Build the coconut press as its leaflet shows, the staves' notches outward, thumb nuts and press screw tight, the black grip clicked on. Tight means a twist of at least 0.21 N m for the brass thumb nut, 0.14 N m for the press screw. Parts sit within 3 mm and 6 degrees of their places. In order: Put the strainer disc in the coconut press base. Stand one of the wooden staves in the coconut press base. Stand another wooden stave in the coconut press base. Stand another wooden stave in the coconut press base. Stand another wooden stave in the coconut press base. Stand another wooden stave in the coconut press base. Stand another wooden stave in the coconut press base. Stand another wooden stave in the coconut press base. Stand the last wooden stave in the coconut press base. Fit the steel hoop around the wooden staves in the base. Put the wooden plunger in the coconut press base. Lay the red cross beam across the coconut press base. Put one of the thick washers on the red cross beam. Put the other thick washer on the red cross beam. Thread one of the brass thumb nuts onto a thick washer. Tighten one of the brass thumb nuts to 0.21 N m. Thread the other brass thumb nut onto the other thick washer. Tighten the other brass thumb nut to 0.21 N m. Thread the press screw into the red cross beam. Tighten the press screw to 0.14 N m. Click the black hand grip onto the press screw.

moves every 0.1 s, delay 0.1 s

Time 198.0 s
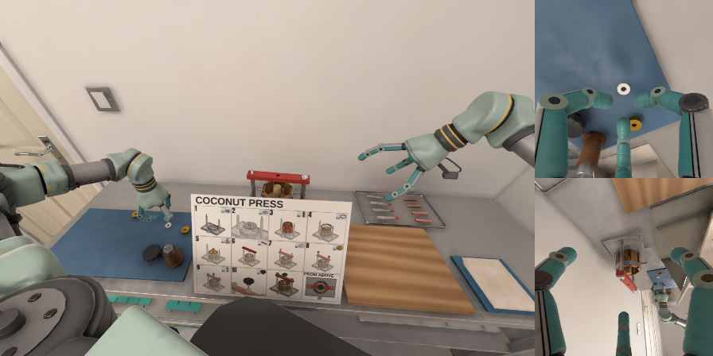C540 R580588357450583525424472441129t500427647i563536647m437536647e614553273 L405646365500600500509500600030t500523632i520488632m480488632e376559307 E526540

hold
hold
hold
hold
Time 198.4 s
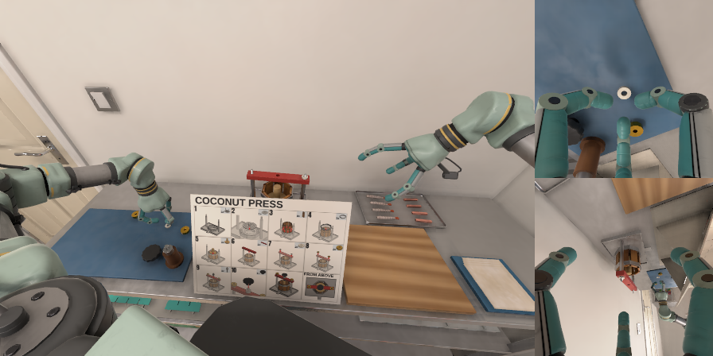C540 R580588357450583525424472441129t500427647i563536647m437536647e614553273 L405647365500600500509500600030t500523632i520488632m480488632e375559307 E526540

hold
L502498499
L503498500
hold
L501498499
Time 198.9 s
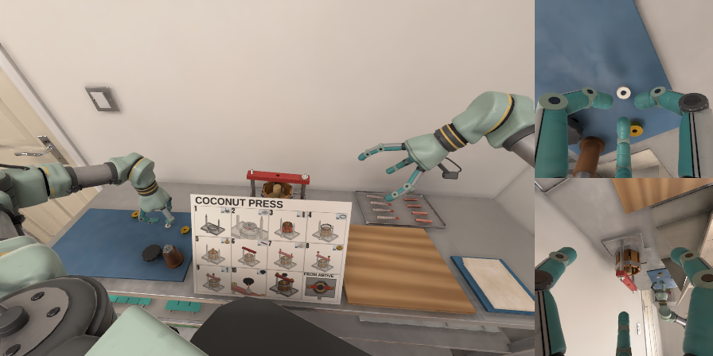C540 R580588357450583525424472441129t500427647i563536647m437536647e614553273 L405647365500600500509500600030t500523632i520488632m480488632e376559307 E526540

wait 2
L500507497
L501515497
L501520497
L501520498
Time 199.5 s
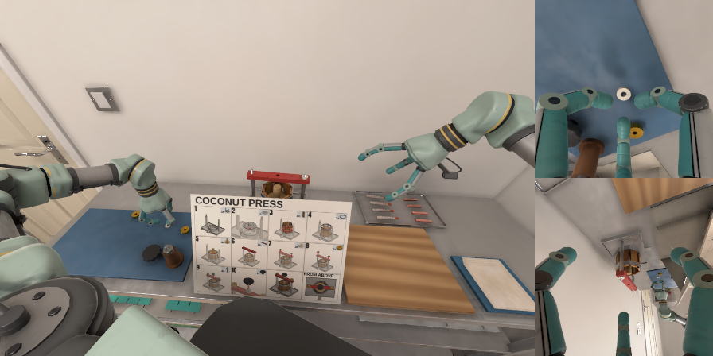C540 R580588357450583525424472441129t500427647i563536647m437536647e614553273 L405650365500600500509500600030t500523632i520488632m480488632e376560308 E526540

L500517499
L500515498
L501508498
L501503498
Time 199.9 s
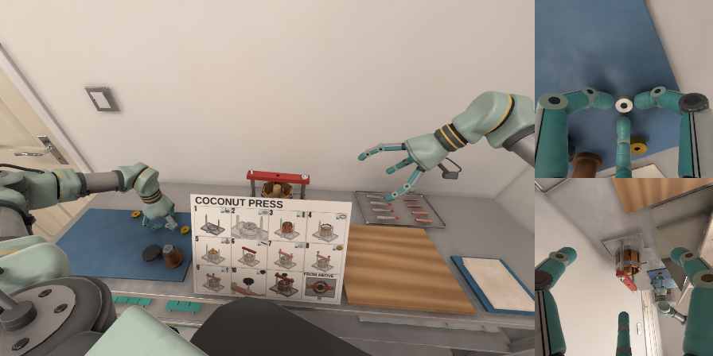C540 R580588357450583525424472441129t500427647i563536647m437536647e614553273 L405657365500600500509500600030t500523632i520488632m480488632e378562309 E526540

hold
hold
Lt500496501i497501501m503502501
Lt500492501i493504501m506504501
Lt500498499i497501499m502502499
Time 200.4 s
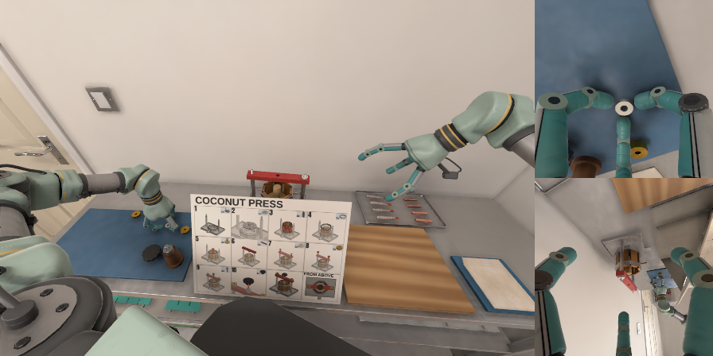C540 R580588357450583525424472441129t500427647i563536647m437536647e613553273 L405657365500600500509500600024t500519633i518490633m482490633e378562310 E526540

Lt500496498i494503497m506503497
Lt500497498i495503497m505503497
Li496502498m504502498
hold
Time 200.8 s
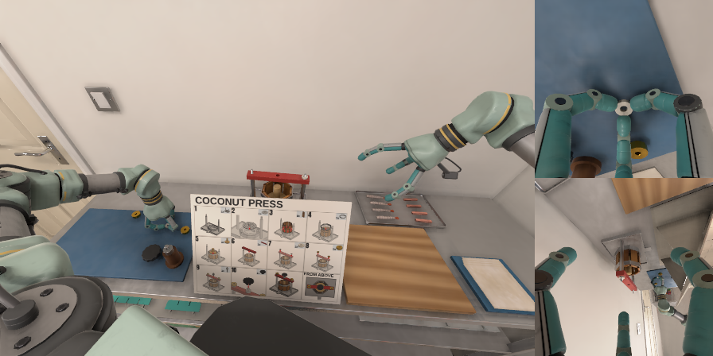C540 R580588357450583525424472441129t500427647i563536647m437536647e613553273 L405657365500600500509500600018t500517631i515491631m485492631e378562310 E526540

Li497501499
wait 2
L501486499
L503472500
L512455503500501500500i497502499m503502499
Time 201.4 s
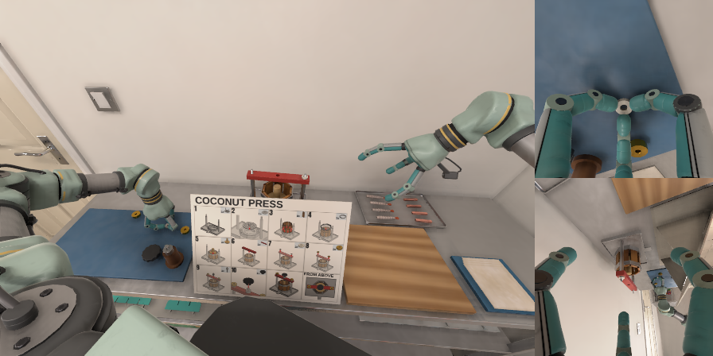C541 R580588357450583525424472441129t500427647i563536647m437536647e614553273 L406653365500600500509500600017t500517632i514491631m485492631e377561308 E526540

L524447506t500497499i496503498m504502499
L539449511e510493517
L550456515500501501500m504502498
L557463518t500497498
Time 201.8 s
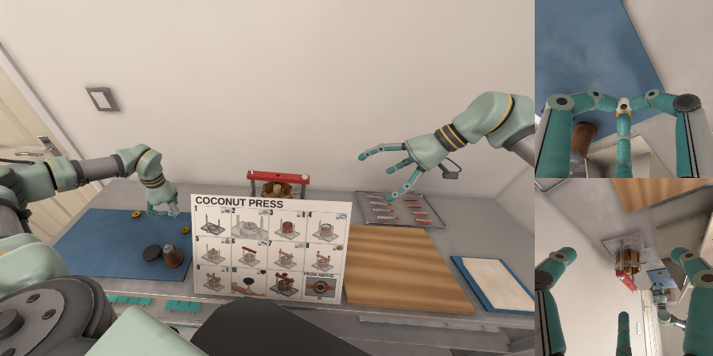C540 R580588357450583525424472441129t500427647i563536647m437536647e614553273 L419635369500600500510500600017t500516632i514492632m486492632e379558311 E526540

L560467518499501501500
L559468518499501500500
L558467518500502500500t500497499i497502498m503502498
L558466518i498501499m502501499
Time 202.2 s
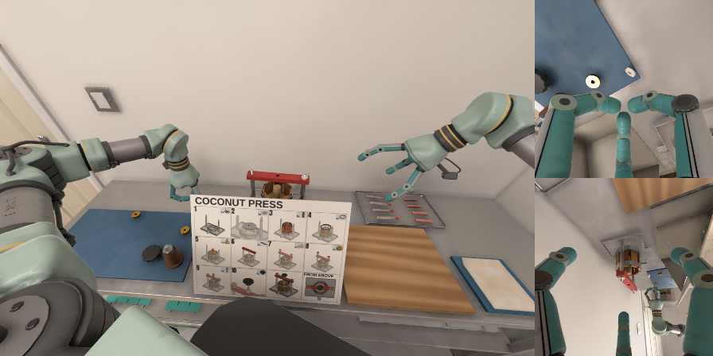C541 R580588357450583525424472441129t500427647i563536647m437536647e613553273 L437626375500600499511501599009t500513630i511494629m489494630e389557323 E526540

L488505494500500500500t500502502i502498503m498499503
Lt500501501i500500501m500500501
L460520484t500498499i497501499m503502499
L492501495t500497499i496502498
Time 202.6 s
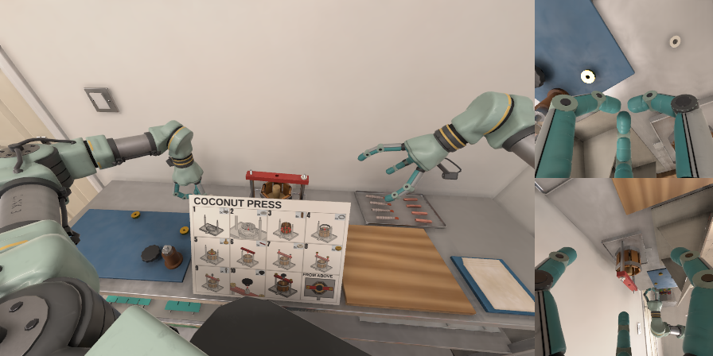C541 R580588357450583525424472441129t500427647i563536647m437536647e613553272 L434627374500600499511501599008t500513631i510494630m490494631e387558321 E526540

Li497502499
L503501504
L503507516t500503501i503498501m497498501
L503515532500501500500t500509502i509495503m491495503
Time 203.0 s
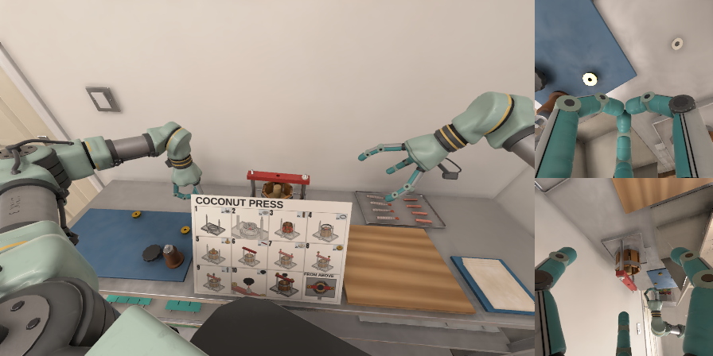C540 R580588357450583525424472441129t500427647i563536647m437536647e613553273 L434628376500600499511501599004t500512631i508495629m492495630e389558323 E526540

L503523548501502500500t500512502i512493503m488493503
L505529557501503500500
L505530558501503500500
L505528554501503500500t500501500
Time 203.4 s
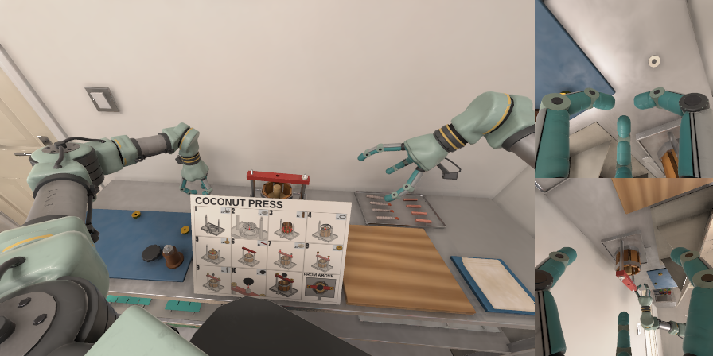C541 R580588357450583525424472441129t500427647i563536647m437536647e614553273 L436638394500600499514501599029t500523633i519489632m481489632e403563333 E526540

L504528540
L503528525
L500521510501501501500
hold
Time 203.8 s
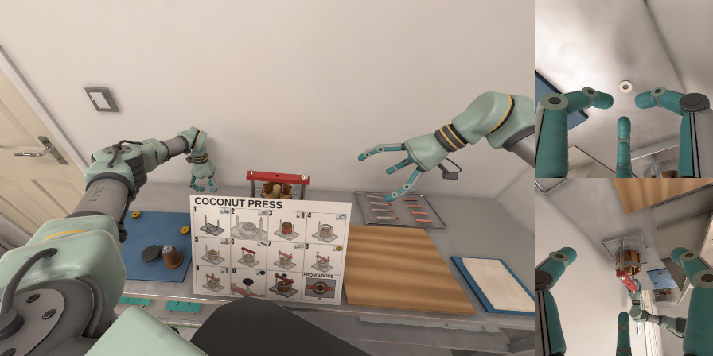C541 R580588357450583525424472441129t500427647i563536647m437536647e613553272 L437648405500600499516501599030t500524633i520488633m480488633e417570339 E526540

L499501499
hold
hold
hold
hold
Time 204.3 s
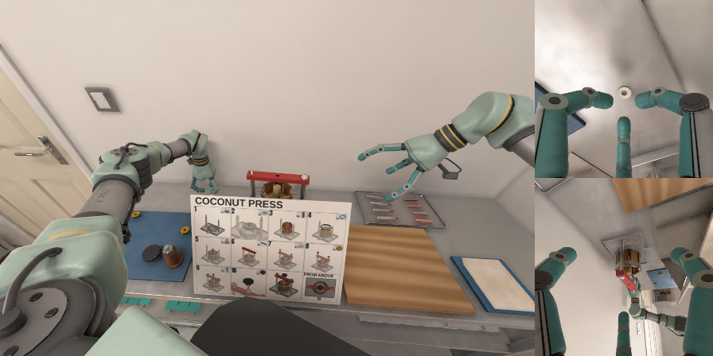C541 R580588357450583525424472441129t500427647i563536647m437536647e614553272 L437649406500600499516501599030t500524633i520488633m480488633e418570340 E526540

hold
L501497497
hold
hold
